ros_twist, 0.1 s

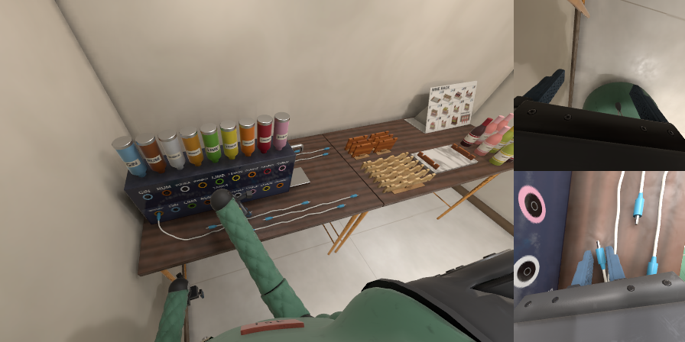R 620 -115 824, 17 -48 -86, -94 -33 0, 23. L 440 243 429, 0 0 -100, 0 -100 0, 110. Base. Camera 134 -20 1617, 66 -19 -72, -28 -96 0

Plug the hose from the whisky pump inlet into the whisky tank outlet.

right_twist: {linear: {x: 0.007, y: -0.006, z: -0.019}, angular: {x: 0.00, y: 0.00, z: 0.00}}
right_gripper: {position: 0.023}
left_twist: {linear: {x: 0.000, y: 0.000, z: 0.000}, angular: {x: 0.00, y: 0.00, z: 0.00}}
left_gripper: {position: 0.110}
cmd_vel: {linear: {x: 0.000, y: 0.000}, angular: {z: 0.00}}
